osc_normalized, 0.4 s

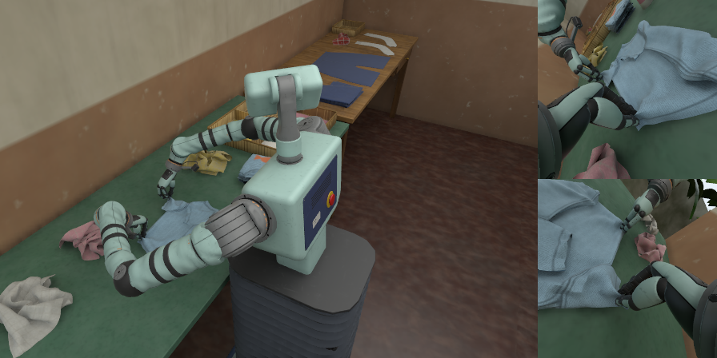R 588 -89 42, 4 0 -100, 21 98 0, 0, tips 12 30 105, 18 42 106, 3 43 107. L 533 118 32, 6 0 -100, -7 100 0, 0, tips 12 -31 106, 18 -43 106, 7 -43 105. Base. Camera -301 764 1016, 37 -71 -60, -88 -48 2

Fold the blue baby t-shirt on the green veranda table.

[-0.129, -0.009, 0.150, -0.003, -0.172, 0.043, 1.00, 0.000, 0.000, 0.000, 0.000, 0.000, 0.000, 0.000, 0.000, 0.000, -0.080, -0.002, 0.060, 0.003, -0.254, -0.011, 1.00, 0.000, 0.000, 0.000, 0.000, 0.000, 0.000, 0.000, 0.000, 0.000, 0.000, 0.000, 0.000]
